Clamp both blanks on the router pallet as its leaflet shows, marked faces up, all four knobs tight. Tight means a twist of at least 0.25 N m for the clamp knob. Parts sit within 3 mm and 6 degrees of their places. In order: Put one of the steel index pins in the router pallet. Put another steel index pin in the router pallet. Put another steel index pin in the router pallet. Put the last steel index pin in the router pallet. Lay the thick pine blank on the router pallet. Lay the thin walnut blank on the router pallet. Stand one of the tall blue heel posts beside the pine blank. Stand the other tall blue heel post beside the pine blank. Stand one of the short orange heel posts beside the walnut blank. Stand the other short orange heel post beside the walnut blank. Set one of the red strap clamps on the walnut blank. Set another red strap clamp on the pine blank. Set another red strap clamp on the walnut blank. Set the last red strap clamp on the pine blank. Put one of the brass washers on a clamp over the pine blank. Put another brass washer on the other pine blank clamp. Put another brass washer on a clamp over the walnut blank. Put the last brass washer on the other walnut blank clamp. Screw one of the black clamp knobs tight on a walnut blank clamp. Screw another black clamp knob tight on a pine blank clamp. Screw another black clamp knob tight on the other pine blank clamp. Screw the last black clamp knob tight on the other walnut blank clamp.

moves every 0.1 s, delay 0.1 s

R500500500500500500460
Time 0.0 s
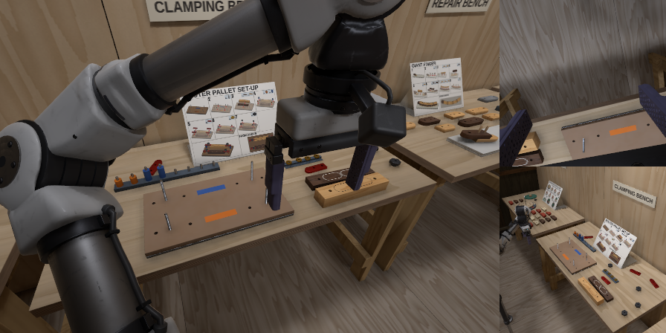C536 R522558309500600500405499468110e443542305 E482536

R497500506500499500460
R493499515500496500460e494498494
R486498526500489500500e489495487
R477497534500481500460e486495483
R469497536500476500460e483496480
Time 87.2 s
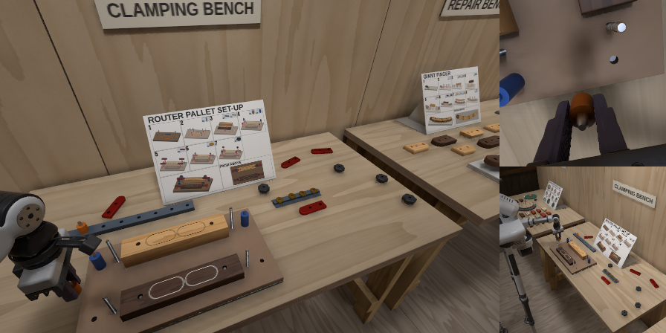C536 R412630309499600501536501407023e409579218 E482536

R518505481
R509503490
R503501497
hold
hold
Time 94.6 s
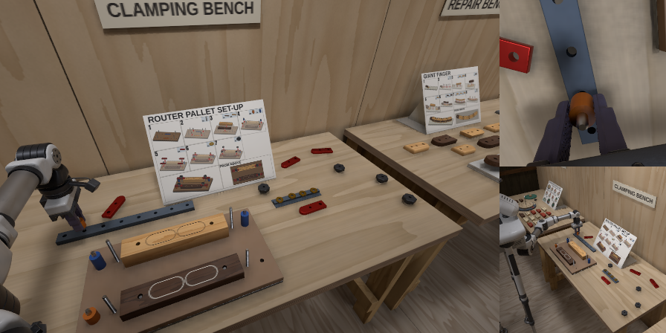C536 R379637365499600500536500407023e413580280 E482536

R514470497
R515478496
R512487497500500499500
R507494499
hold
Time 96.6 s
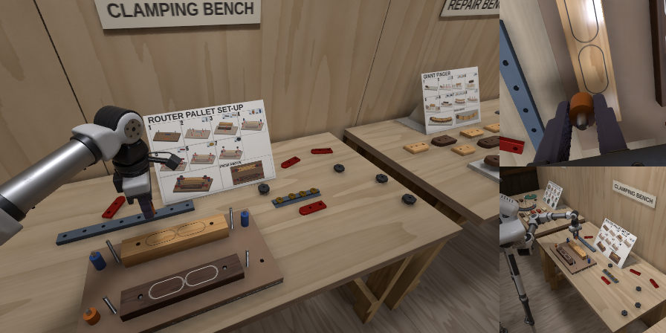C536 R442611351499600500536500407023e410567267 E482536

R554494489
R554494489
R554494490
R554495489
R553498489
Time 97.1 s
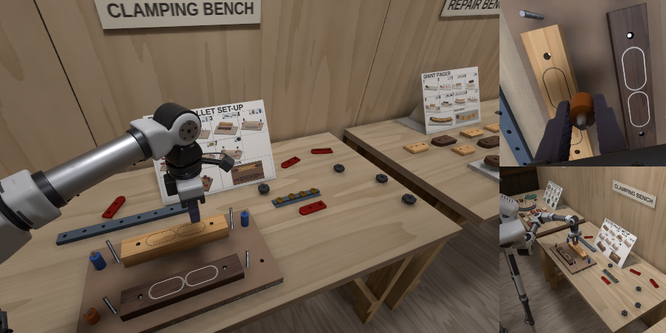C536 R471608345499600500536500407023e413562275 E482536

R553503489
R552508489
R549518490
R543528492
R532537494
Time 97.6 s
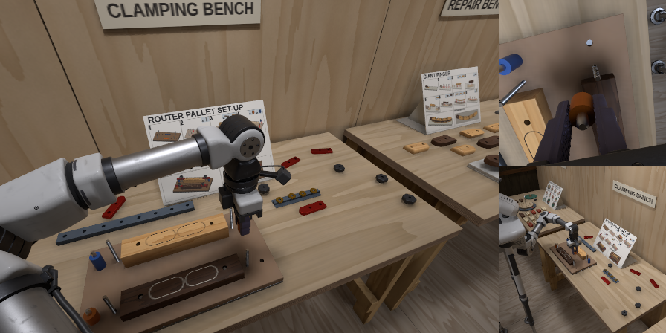C536 R499613340499600500536500407023e422558290 E482536

R520542496
R510537498
R504526499
R501514500
hold
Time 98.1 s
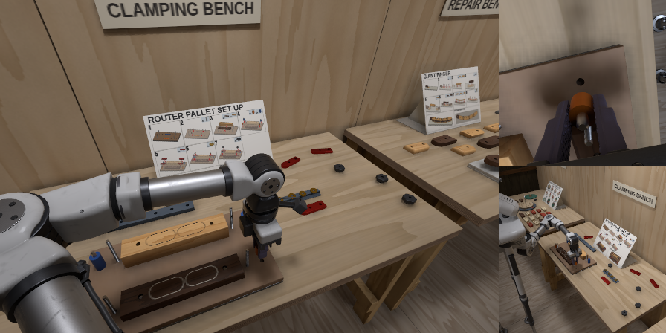C536 R507631338500600500536500407023e426565298 E482536

R500500500
hold
R500500500
R502503501
R505506501
R506507501
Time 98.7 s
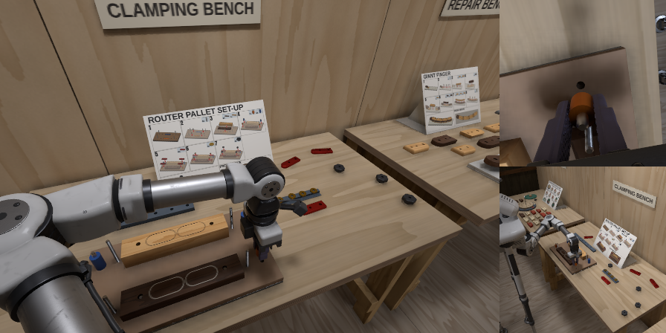C536 R508633338500600500536500407023e426566299 E482536

R504508501
R501508501
R499508501
R498508501
R498509501
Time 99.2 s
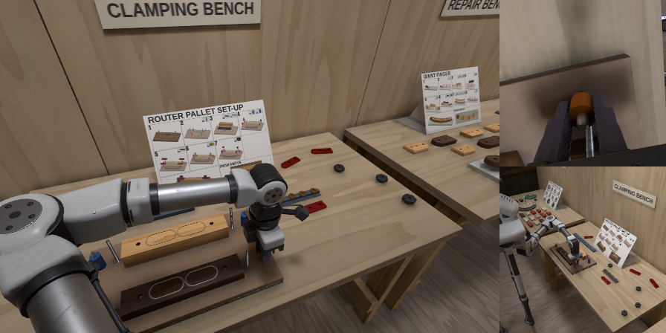C536 R509637338500600500536500407023e427568300 E482536

R499511500
R500511500
R500507500
hold
hold
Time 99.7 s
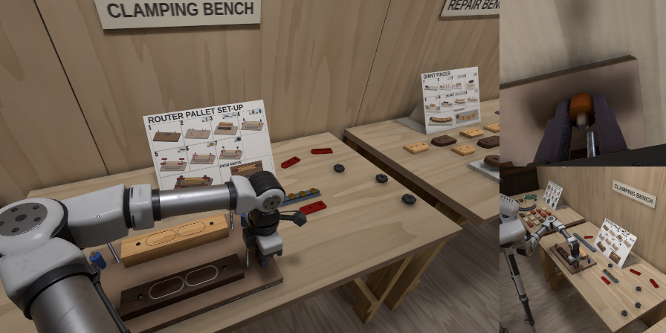C536 R508641339500600500536500407023e427570301 E482536

R500501500500500500521
hold
hold
hold
R500501500
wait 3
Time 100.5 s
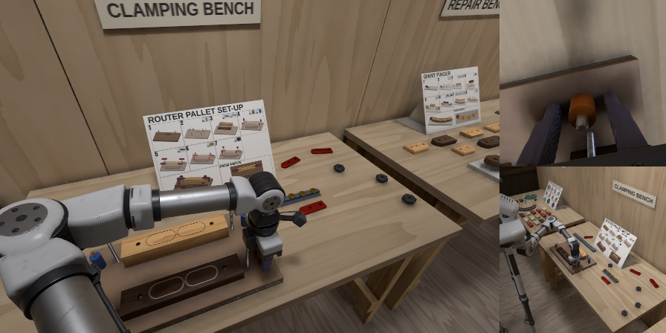C536 R508641339500600500536500407044e427570301 E482536

R500490500500500500506
R501478501e501494499
R504468505e503490501
R509465511e509485506
R519474523
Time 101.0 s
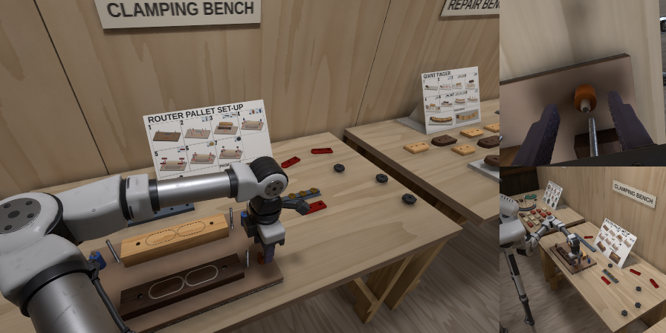C536 R509631340500600500536500407050e427567301 E482536

R528487534500500500500
R532498539500499500500
R532504540
R532506540501499499500
R532507540501499499500
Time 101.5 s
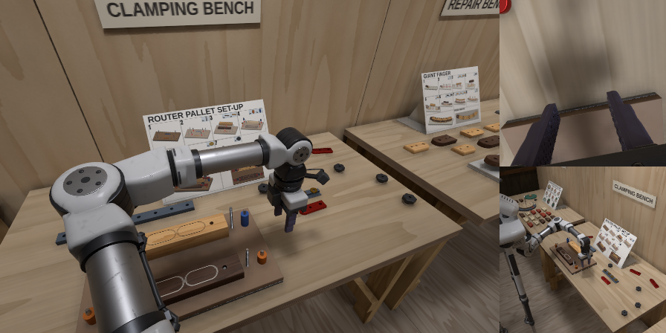C536 R525626359500600500537500407050e443564315 E482536

R531508540501498500500
R531507540
R530507539501499500500
R528507536
R522506528501499500500
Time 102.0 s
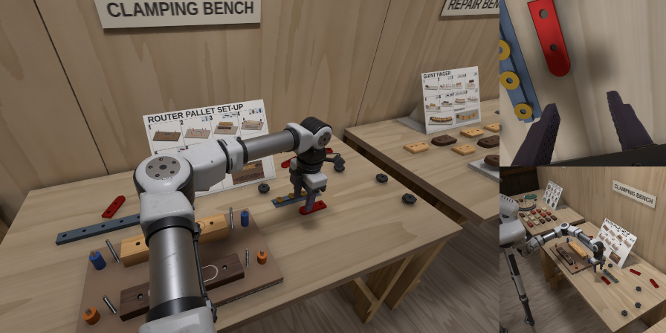C536 R541630380500600500539500408050e465568327 E482536

R515504520
R507502510
R502501503
hold
hold
R502510502
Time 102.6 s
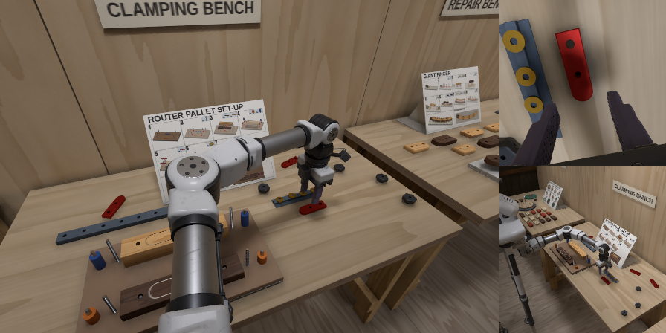C536 R547631387500600500540500408050e476571331 E482536

R504520504
R505527504
R504529504
R502526502
R501520501
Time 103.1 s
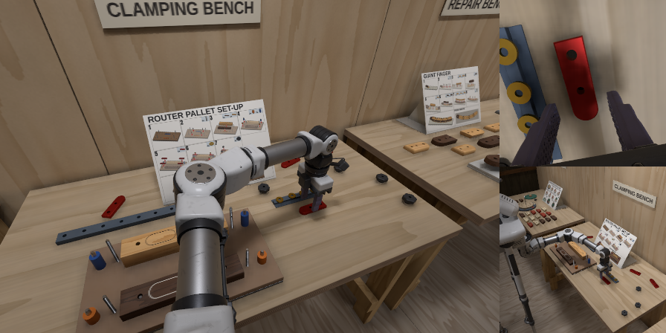C536 R549643389500600500540500408050e478577332 E482536

R500511500
R500503500
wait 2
R500500500500500500460
R500500500500500500460
R500500500500500500460
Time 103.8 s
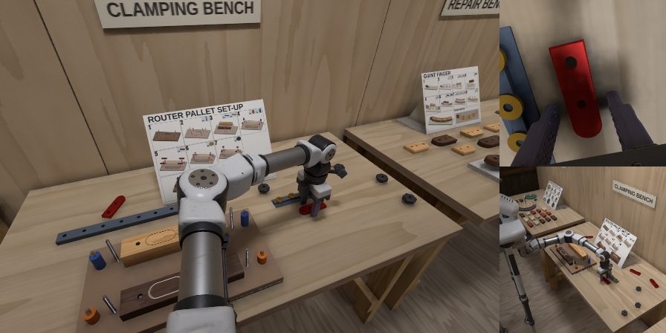C536 R549647389500600501540501408049e478579332 E482536

hold
R500500500500500500466
hold
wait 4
R500490500
R499478499
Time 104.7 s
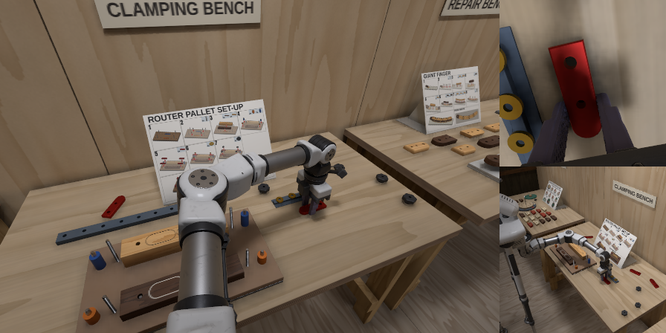C536 R549647389500600500540501408030e478578332 E482536

R494465495
R488459488
R479462480499501500500
R471470473
R465479468
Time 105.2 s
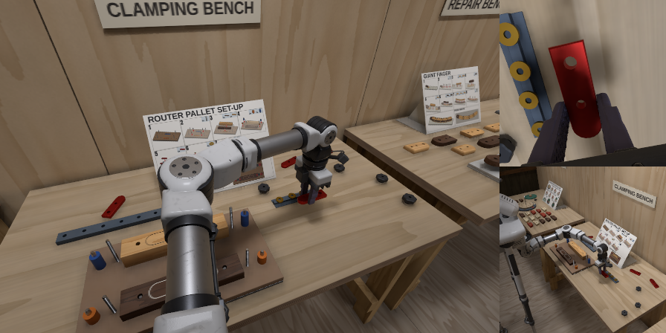C536 R544630384500600501539501408030e471569329 E482536

R463485465499501500500
R462490464
R462493464499501500500
R462495464
R461496464500501500500
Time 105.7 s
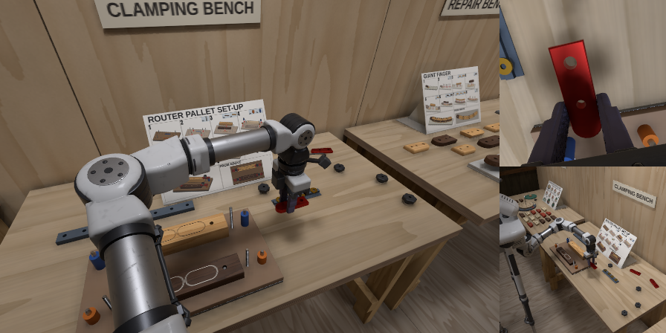C536 R522622364500600500537500407030e443562314 E482536

R461497463e460501466
R461497463499501500500
R463497465
R466497468499501500500
R472498474
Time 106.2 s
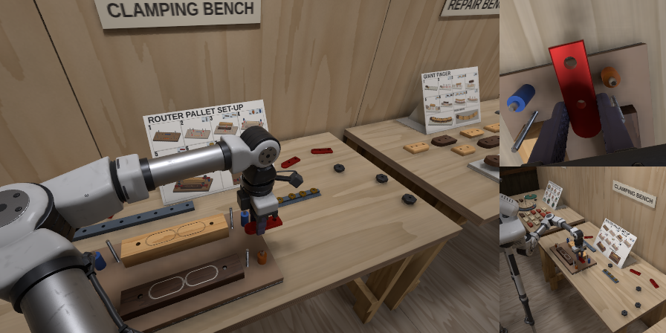C536 R504620346500600501536501407030e426562298 E482536

R480498482
R490499491
hold
hold
hold
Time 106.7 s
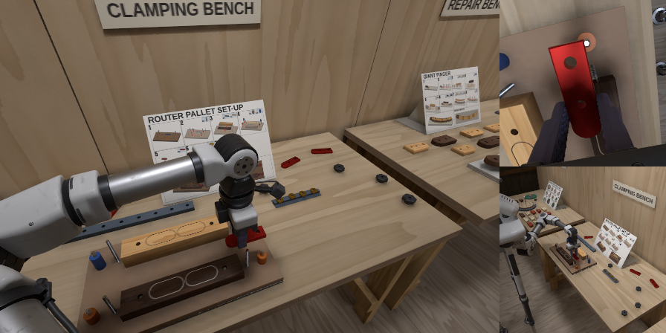C536 R495620338500600500535500406030e419563287 E482536

R504503496
R508505492
R509506491
R508506493
R504507496
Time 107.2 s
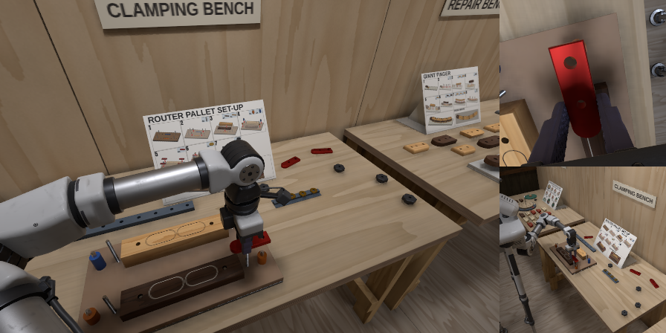C536 R498622335500600500536500407030e419563288 E482536

R500508499
R497508501
R497508501
R499511501
R500513500
